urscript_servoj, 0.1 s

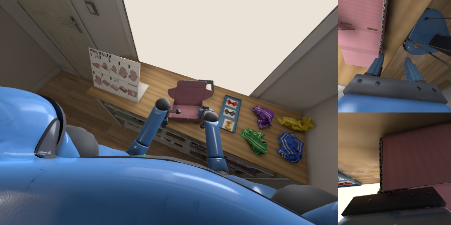R joints -12 2 90 -1 -50 1, 583 -113 27, 66 13 -74, -19 98 0, 13. L joints -15 -2 110 0 -108 117, 405 126 58, 1 -1 -100, -98 -20 0, 57. Torso joints 757. Camera 90 17 824, 46 11 -88, 24 -97 0
servoj([-0.2037, 0.0270, 1.5718, -0.0111, -0.8651, 0.0178]) # right
rq_move(218) # right
servoj([-0.2678, -0.0369, 1.9217, 0.0031, -1.8797, 2.0382]) # left
rq_move(101) # left
set_torso([0.757])

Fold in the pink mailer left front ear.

servoj([-0.1955, 0.0161, 1.5474, 0.0074, -0.8002, -0.0100]) # right
rq_move(231) # right
servoj([-0.2605, -0.0187, 1.9032, 0.0021, -1.8800, 2.0312]) # left
